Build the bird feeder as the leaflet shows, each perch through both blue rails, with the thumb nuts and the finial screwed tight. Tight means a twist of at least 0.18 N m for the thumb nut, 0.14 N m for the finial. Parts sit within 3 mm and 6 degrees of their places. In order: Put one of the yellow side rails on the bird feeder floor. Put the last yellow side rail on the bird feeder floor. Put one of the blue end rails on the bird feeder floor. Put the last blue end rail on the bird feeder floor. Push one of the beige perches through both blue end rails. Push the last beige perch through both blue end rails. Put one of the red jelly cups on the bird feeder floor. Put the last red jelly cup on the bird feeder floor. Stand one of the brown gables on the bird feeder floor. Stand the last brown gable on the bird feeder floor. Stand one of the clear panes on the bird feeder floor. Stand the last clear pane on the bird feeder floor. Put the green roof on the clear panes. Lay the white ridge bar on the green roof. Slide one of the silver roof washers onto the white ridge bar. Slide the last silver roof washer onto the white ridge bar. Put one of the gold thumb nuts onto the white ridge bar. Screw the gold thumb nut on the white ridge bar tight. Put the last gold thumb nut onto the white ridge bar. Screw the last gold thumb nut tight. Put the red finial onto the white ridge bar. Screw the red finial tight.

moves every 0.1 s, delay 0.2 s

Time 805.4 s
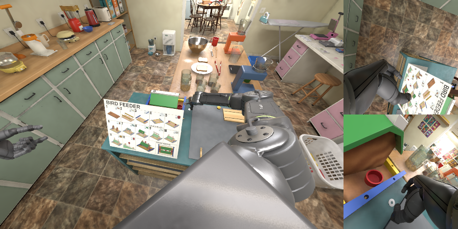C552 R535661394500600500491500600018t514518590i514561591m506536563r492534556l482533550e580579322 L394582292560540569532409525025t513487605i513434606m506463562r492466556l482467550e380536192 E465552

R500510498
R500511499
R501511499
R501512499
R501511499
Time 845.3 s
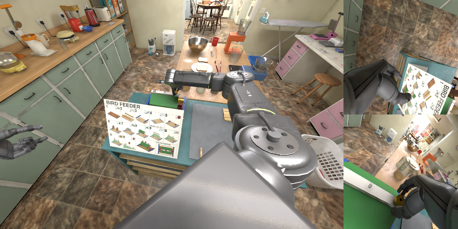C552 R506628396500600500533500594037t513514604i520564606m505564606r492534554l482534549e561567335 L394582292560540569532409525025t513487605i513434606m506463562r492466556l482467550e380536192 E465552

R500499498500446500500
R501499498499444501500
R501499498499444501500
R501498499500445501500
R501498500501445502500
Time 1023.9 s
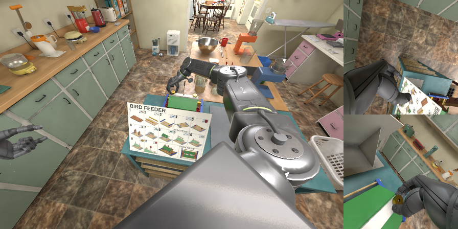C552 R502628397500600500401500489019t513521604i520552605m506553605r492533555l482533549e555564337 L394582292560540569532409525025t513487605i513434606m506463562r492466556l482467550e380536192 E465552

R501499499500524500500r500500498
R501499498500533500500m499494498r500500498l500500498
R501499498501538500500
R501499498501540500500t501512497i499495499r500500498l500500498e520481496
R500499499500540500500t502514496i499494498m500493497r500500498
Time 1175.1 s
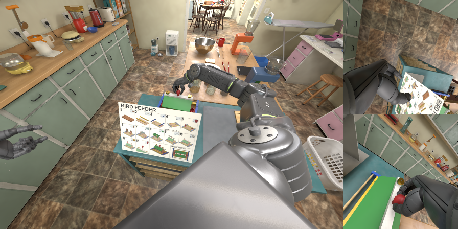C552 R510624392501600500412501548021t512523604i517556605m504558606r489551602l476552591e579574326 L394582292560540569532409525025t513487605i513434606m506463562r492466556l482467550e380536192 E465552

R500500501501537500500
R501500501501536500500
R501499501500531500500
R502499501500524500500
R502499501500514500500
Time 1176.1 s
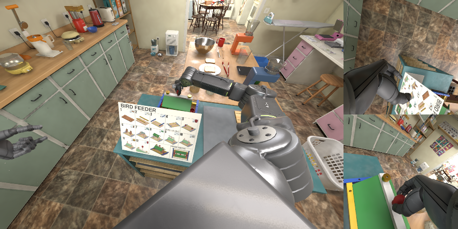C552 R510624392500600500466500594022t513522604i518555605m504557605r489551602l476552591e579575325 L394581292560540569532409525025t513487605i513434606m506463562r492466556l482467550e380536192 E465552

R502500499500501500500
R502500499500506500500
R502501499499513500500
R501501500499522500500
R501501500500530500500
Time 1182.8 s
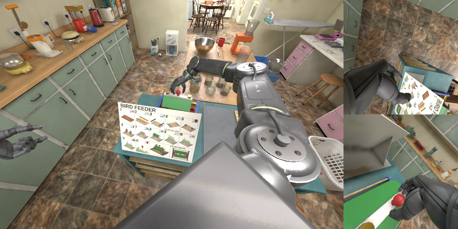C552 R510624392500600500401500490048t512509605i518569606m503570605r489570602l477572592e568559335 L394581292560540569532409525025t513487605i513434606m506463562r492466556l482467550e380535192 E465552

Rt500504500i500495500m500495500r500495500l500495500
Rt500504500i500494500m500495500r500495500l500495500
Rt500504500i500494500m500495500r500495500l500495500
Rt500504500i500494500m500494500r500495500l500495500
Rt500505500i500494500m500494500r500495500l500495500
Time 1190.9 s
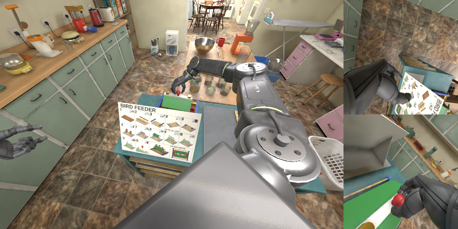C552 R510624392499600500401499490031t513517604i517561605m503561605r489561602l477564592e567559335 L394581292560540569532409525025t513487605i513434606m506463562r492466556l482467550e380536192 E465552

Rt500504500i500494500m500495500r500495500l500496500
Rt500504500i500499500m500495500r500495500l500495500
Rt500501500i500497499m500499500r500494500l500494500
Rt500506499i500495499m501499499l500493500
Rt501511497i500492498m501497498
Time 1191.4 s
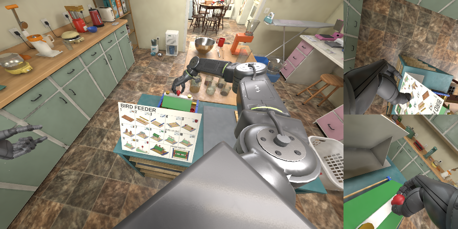C552 R510624392500600500401499490024t513520605i517556606m503556606r489554602l477557592e568559335 L394581292560540569532409525025t513487605i513434606m506463562r492466556l482467550e380536192 E465552

hold
R500499499500506500500t501512497i500491497m500495498r500498500l500498500
R500499499500514500500
R500499499500524499500m500495499
R500499499500532500500t501512497i499491498
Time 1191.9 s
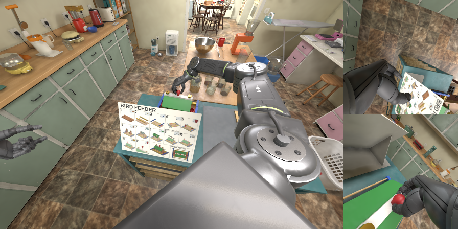C552 R510624392500600500400500494022t513521604i518555606m503556605r489549602l477551592e568559334 L394581292560540569532409525025t513487605i513434606m506463562r492466556l482467550e380536192 E465552

R500499499501537500500t501513497
R500500499501540500500
R500500498500540500500e511483495
R500500498500540501500t502513497m500495498
R500500498500540501500
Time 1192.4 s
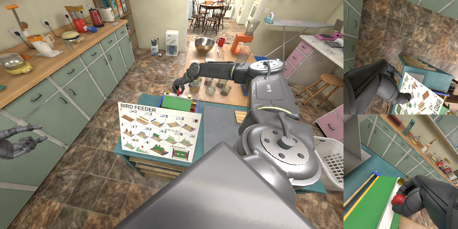C552 R510625392501600500410501544022t513521604i518555606m503556606r489548602l477550592e577556331 L394581292560540569532409525025t513487605i513434606m506463562r492466556l482467550e380536192 E465552

R500500498500540501500
R501499498500540500500
R501499499501540500500
R501499500501541500500
R500500500501541500500
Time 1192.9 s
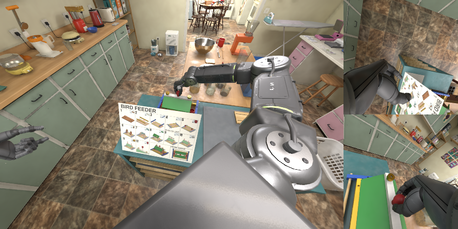C552 R510626392500600499451501587021t512522604i518556606m503556605r489548602l477550592e578552330 L394583292560540569532409525025t513487605i513434606m506463562r492466556l482467550e380536192 E465552

R500500499500541499500e476501512
R500500499500540499500
R501500499500540499500
R501500499500541499500
R501500498500541499500e464496512
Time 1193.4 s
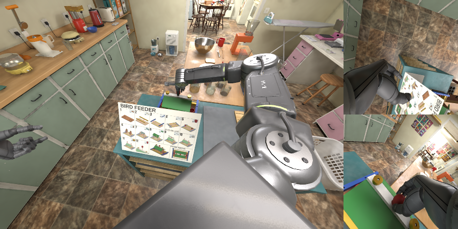C552 R510624392499600500511500599021t513522604i518555606m503556605r489548602l477550592e571552334 L394581292560540569532409525025t513487605i513434606m506463562r492466556l482467550e380536192 E465552

R501501498499540499500t503512497i499490497e460489512
R501500498499534499500e462487510
R500499498499527499500e467489507 Le500499503
R500499498500517499500
hold
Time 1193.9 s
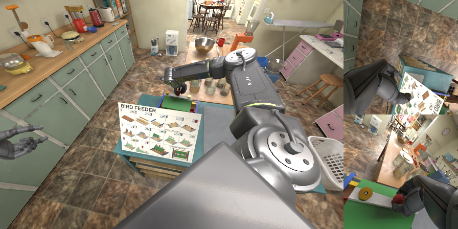C552 R510625392499600500563500578021t513522604i518555606m503556605r489548602l477550592e557551338 L394582292560540569532409525025t513487605i513434606m506463562r492466556l482467550e380536192 E465552

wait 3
Rt502510498i499492498m500496499
Rt501504499i500497499m500498499
Rt500499500i500501500m500501500
Rt500499500i500501500m500501500r500502500l500502500
Rt500498500i500501500m500502500r500503500l500503500
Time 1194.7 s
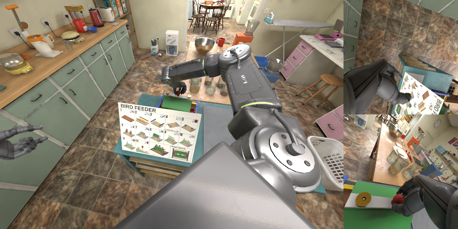C552 R510625392500600500571500571022t513521604i518556606m503556605r489548602l477550592e552549339 L394582292560540569532409525025t513487605i513434606m506463562r492466556l482467550e380536192 E465552

Rt500497500i500502500m500502500r500504500l500504500
Rt500495500i500505500m500505500r500506500l500506500
Rt500490500i500512499m500510500r500516500l500513500
Rt500491500m500510500l500514500
Rl501511500
Ri499502500r500507500l500507499
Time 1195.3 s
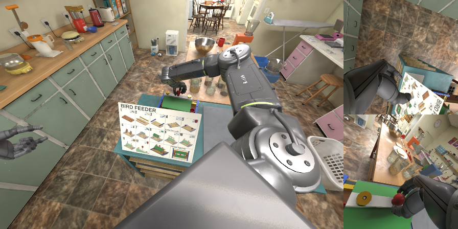C552 R510625392500600500571500570035t513516604i518563606m503563606r489556602l477558592e553549339 L394582292560540569532409525025t513487605i513434606m506463562r492466556l482467550e380536192 E465552

Rl500504500
R501499499500499500500l500503500
R501499499500491500500
R501499499500481500500
R501499499500466500500
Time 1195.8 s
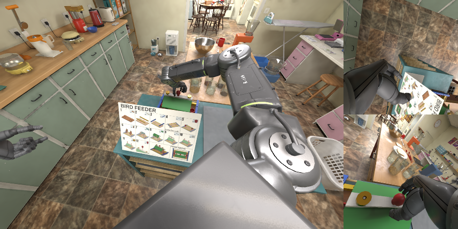C552 R510625392500600500571500571048t513509604i517570605m503570606r489570602l477572592e553549339 L394582292560540569532409525025t513487605i513434606m506463562r492466556l482467550e380536192 E465552

R501499498500454500500t499500500
R501499498500446501500
R501499498500443501500
R501500498500443501500
R501499498500443501500e531506486
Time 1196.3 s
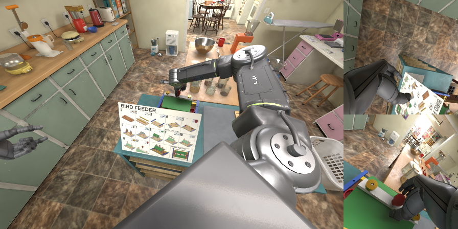C552 R510625392501600500526500597048t513509604i517570605m503570606r489570602l477572592e565548336 L394582292560540569532409525025t513487605i513434606m506463562r492466556l482467550e380536192 E465552

R501499498500446501500
R502499499500450501500
R502498500501453501500
R501498501501455501500
R500497501501454501500
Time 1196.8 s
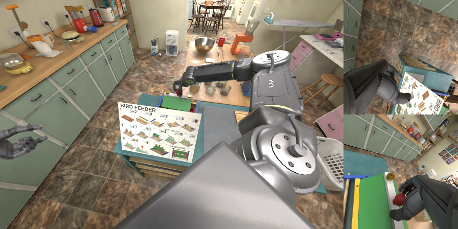C552 R510625391501600499445502583048t512509604i517570605m503570606r489570602l477572592e577549331 L394581292560540569532409525025t513487605i513434606m506463562r492466556l482467550e380535192 E465552

R499498499500451502500
R499498499500448502500
R499499498500452502500
R499499498500462502500
R500499498500476501500
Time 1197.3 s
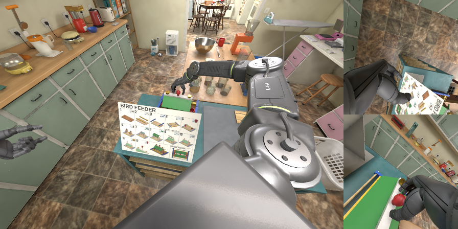C552 R510625392502600500403502526048t512509604i517570605m503570606r489570602l477572592e574555332 L394581292560540569532409525025t513487605i513434606m506463562r492466556l482467550e380535192 E465552

hold
hold
hold
hold
Rt500505500i500495500m501495500r500495500l500496500
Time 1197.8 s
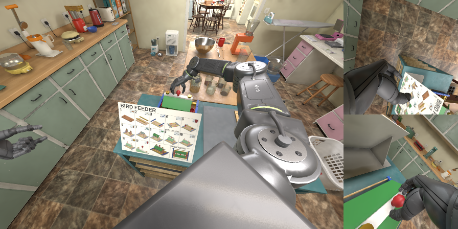C552 R510624391500600500401500490048t512509604i517570605m503570606r489570602l477572592e567559335 L394581292560540569532409525025t513487605i513434606m506463562r492466556l482467550e380535192 E465552

hold
R500499499t500505500i500495500m500495500r500495500
Rt500504500i500495500m500494500r500495500l500497500
Rt500504500i500495500m500494500r500494500l500497500
Rt500504500i500495500m500494500r500494500l500497500
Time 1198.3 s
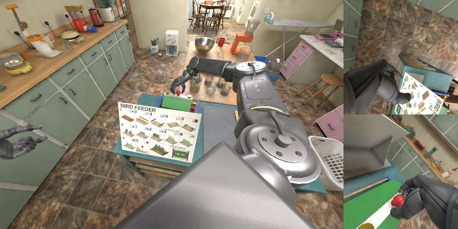C552 R510624392500600500401500490039t512513604i517565605m504565606r489565602l477568592e567559335 L394581292560540569532409525025t513487605i513434606m506463562r492466556l482467550e380535192 E465552

Rt500504500i500494500m500494500r500494500l500497500
Rt500504500i500494500m500494500r500494500l500497500
Rt500504500i500494500m500494500r500494500l500497500
Rt500501500i500494500m500494500r500494500l500496500
R500499499500503500500t500501500i500498500m500498499r500494500l500495500
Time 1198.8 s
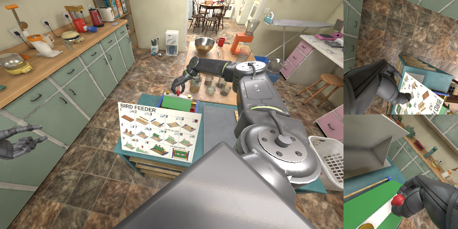C552 R510624392500600500401500490026t512518604i517557606m503556606r489557603l477564592e567559335 L394581292560540569532409525025t513487605i513434606m506463562r492466556l482467550e380535192 E465552

R501499498500509500500t501507499i500497499m500498499l500490500
R501500498500519500500t501514497i500495498m500497498l500491500
R502500498500529500500t502516496i500494498m500496498
R501499499500535500500t502514497m500495498
R501499499500539500500t502514497i500492498m500493498r500498500l500497500e518486492
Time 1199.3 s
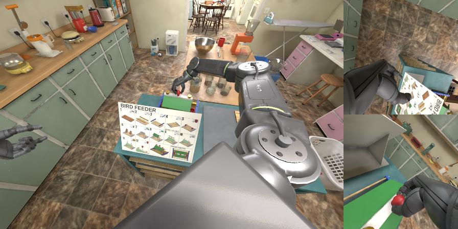C552 R510624391500600500400500500023t512519605i517554606m503555606r489549603l477553592e570558334 L394581292560540569532409525025t513487605i513434606m506463562r492466556l482467550e380535192 E465552

R500500499501540500500t502513497i500491497m501492497
R500500499501540500500
R500500498501539501500
R500499498500539501500
R501499498500540501500e496494502
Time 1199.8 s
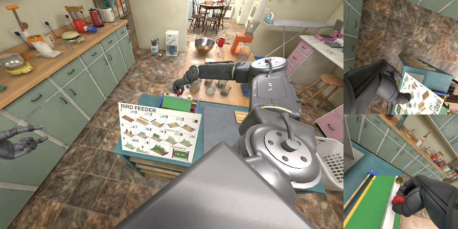C552 R510625392501600500416501555021t512521604i519555605m503556606r489547603l477549592e578553331 L394582292560540569532409525025t513487605i513434606m506463562r492466556l482467550e380536192 E465552

R501499500501541500500
R501500500501541500500
R501500500501540500500
R501499500501540499500
R501500500500541499500e474500512
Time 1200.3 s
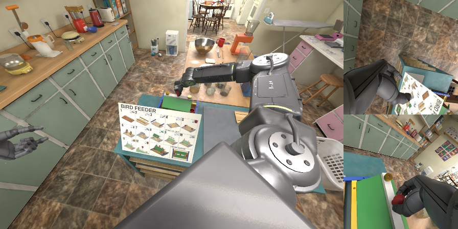C552 R510626392500600499463500593021t512522604i519555605m504556606r489547603l477549592e577551331 L394582292560540569532409525025t513487605i513434606m506463562r492466556l482467550e380536192 E465552

R501499500500541499500
R501499499500541499500
R501499499500540499500
R501499499500540499500t503513497i498491498m500492498e463499512
R500499499500537499500e462494511
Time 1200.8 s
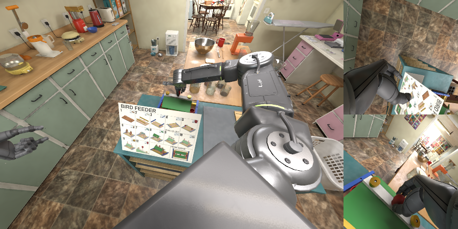C552 R510626392499600500523501597021t512521604i519555605m504556606r489547603l477549592e567552335 L394582292560540569532409525025t513487605i513434606m506463562r492466556l482467550e380536192 E465552

R500499499500531499500e465491508 Le500501501
R500499498500522499500
R500499498500512499500
hold
hold
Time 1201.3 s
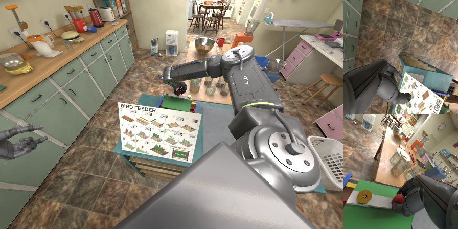C552 R510625393499600500568500573021t513521605i517555606m503555606r489547603l477549592e554549339 L394582292560540569532409525025t513487605i513434606m506463562r492466556l482467550e380535192 E465552

hold
Rt501507499i500495499m500496499
Rt500501500i500499500m500499500
Rt500499500i500501500m500501500r500501500l500501500
Rt500498500i500502500m500502500r500502500l500502500
Rt500498500i500502500m500502500r500503500l500503500
Rt500497500i500502500m500502500r500504500l500504500
Rt500493500i499508499m501508499r500508499l500511500
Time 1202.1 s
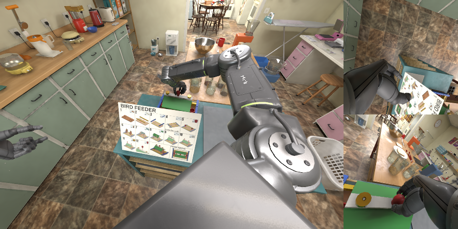C552 R510625392500600500571500571025t513520605i518557606m503557607r489548603l477549592e553549339 L394582292560540569532409525025t513487605i513434606m506463562r492466556l482467550e380535192 E465552

Rt500489500i499514499m501511498r500518500l500519500
Rt500492500i500511499m501511499
Ri500505500m500506500l500511499
Rm500502500r500506500
Ri500499500
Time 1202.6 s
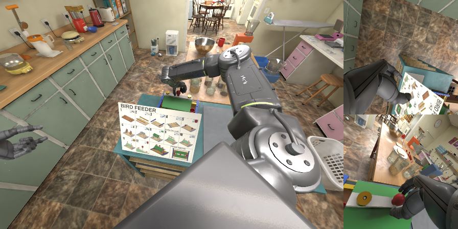C552 R510625392500600500571500571046t513510605i517570605m504568605r489564603l477568593e553549339 L394582292560540569532409525025t513487605i513434606m506463562r492466556l482467550e380535192 E465552

R501499499500496500500
R501500499500487500500e508496498
R502500499500474500500
R502499499500459500500
R501499498500449500500
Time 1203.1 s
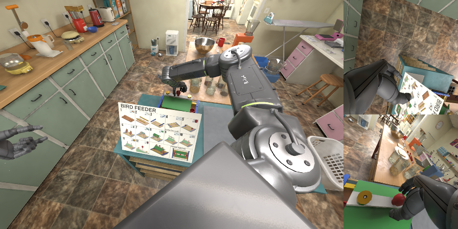C552 R510625392500600500567500574048t513509605i517569605m504570605r489570603l476572592e554549339 L394582292560540569532409525025t513487605i513434606m506463562r492466556l482467550e380535192 E465552

R501499498500444501500
R501499498500443501500
R501499498500443501500
R501499498500445501500e527506488
R501500498500448501500
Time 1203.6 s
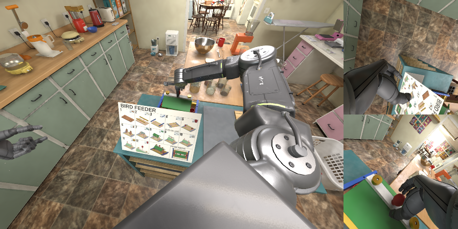C552 R510625392501600499500501600048t513509605i517569605m504570605r489570603l476572592e570548334 L394581292560540569532409525025t513487605i513434606m506463562r492466556l482467550e380535192 E465552

R502499499501452501500
R502498500501454501500
R501498501501456501500e500516500 Le500499502
R500498500500454502500
R500499499500450502500
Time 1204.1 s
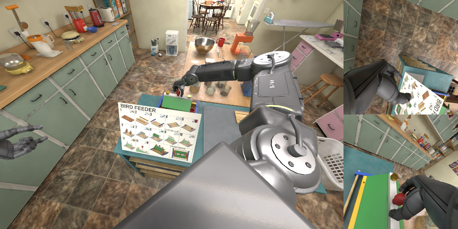C552 R510625392502600499429502570048t513509605i517569605m504570605r489570603l476572592e577550331 L394582292560540569532409525025t513487605i513434606m506463562r492466556l482467550e380535192 E465552

R500498499500449502500
R499498498500456502500
R499499498500468502500
R499499498500482501500
hold
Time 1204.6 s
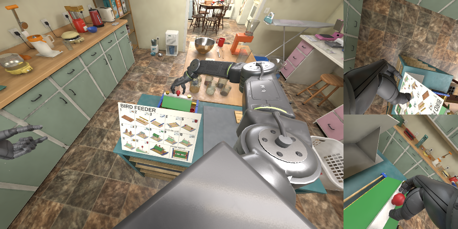C552 R510625392501600500400501506048t513509605i517569605m504570605r489570603l476572592e571558333 L394582292560540569532409525025t513487605i513434606m506463562r492466556l482467550e380535192 E465552

hold
hold
hold
hold
hold
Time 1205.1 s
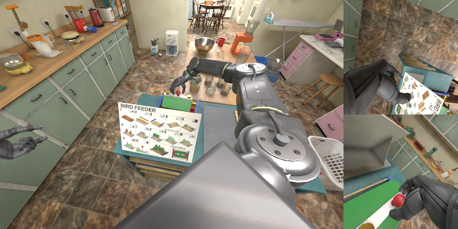C552 R510625392500600500401500490048t513509605i517569605m504570605r489570603l476572592e567560335 L394581292560540569532409525025t513487605i513434606m506463562r492466556l482467550e380535192 E465552

Rt499501500i500498500m500498500r500498500l500498500
R501499499t499505500i500495500m500495500r500495500l500494500
hold
Rt500505500i500495500m500495500r500495500l500494500
R501499499t500504500i500495500m500495500r500494500l500494500
Rt500504500i500495500m500495500r500494500l500494500
Rt500505500i500495500m500495500r500494500l500494500
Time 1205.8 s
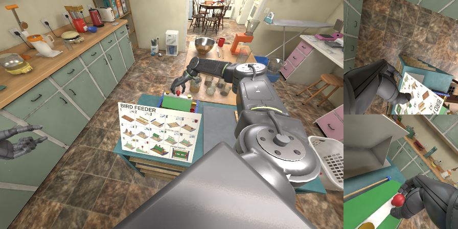C552 R510625392500600500400500490039t512513605i517565605m504565605r489565603l476565592e567560335 L394582292560540569532409525025t513487605i513434606m506463562r492466556l482467550e380535192 E465552

Rt500505500i500495500m500495500r500494500l500495500
Rt500505500i500495500m500495500r500494500l500495500
Rt500505500i500495500m500495500r500494500l501495500
Rt500506500i500501500m500495500r500494500l501495500
Rt500504499i500498499m500499499r500497500l500498500
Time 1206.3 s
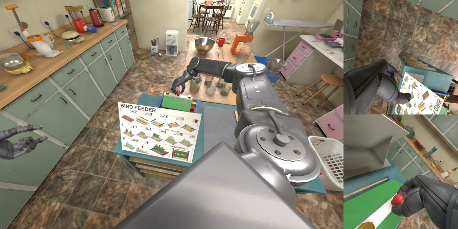C552 R510625392500600500400500490026t512520605i517558605m504558605r489556603l476557592e567560335 L394582292560540569532409525025t513487605i513434606m506463562r492466556l482467550e380535192 E465552

Rt501509498i500495499m500498499
Rt501512496i500492498m500497498
hold
R500499499500505500500t501512496i500492498m500495498r500499500l500499500
R500499499500512500500t501512497
R500498499500523500500m500495499
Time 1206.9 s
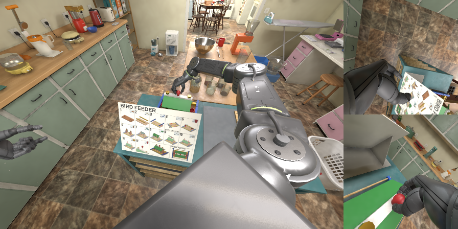C552 R510625392500600500400500490022t513522604i518557605m503557605r489551603l477553592e567560334 L394582292560540569532409525025t513487605i513434606m506463562r492466556l482467550e380535192 E465552

R500498499500532500500
R500499499500538500500t501513497i499492498
R501499499500539500500t501514496e517485493
R500499499501540500500
R500499499500540500500
